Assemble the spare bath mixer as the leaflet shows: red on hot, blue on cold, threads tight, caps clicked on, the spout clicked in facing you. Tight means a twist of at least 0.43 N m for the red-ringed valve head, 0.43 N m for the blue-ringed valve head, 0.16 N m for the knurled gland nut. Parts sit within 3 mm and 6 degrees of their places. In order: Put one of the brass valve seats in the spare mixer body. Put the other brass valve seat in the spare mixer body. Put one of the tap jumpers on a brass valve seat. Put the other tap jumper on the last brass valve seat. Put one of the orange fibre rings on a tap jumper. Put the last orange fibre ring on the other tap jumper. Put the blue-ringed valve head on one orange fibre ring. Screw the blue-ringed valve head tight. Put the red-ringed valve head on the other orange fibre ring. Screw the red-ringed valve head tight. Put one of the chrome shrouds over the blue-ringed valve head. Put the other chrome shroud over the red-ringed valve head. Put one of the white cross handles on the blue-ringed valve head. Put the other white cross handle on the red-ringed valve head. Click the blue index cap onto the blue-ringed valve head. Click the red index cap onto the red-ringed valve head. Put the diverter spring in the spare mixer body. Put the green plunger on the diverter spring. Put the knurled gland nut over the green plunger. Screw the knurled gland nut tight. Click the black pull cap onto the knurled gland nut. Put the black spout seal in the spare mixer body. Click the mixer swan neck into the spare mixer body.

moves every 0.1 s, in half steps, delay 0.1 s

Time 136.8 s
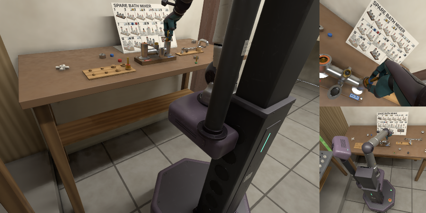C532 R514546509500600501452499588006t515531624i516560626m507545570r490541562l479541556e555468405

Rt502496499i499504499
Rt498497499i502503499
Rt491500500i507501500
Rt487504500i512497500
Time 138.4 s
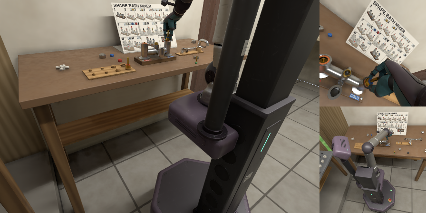C532 R514547509500600500452500588004t510532624i521559626m507545570r490541562l479541556e554468405

Rt509513496
Ri500487496
Rt502498500i500502500
Rt501496500i499505500
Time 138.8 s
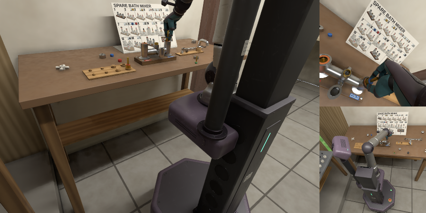C532 R514546509500600500452500588006t516531624i515560626m507545570r490541562l479541556e555468405

Rt499496499i500504499
Rt494498499i505502499
R502496500t489502500i511498500
Rt487506500i513495500
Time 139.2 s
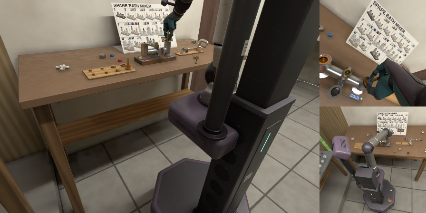C532 R514546509500600501452500588012t513527624i518563625m507545570r490541562l479541556e555468405

Rt491507500i509493500
Rt498509499i501492499
Rt506511499i495489498
Rt510512498i493487496
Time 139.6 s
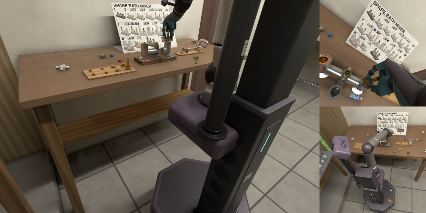C532 R514547509500600500452500588000t503535624i528557625m507545570r490541562l479541556e554468405

Rt510507500i494490497
Rt510506499
Rt510507498i495490496
Rt510508497
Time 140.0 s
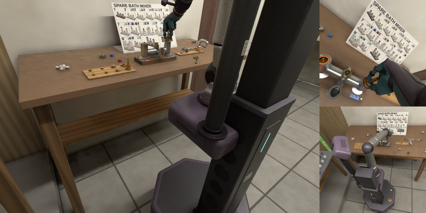C532 R514546509500600501452499588001t506535624i525557626m507545570r490541562l479541556e554468405

Rt511509497i495489495
Ri495489495
Rt510511496i495488495
Rt509513495
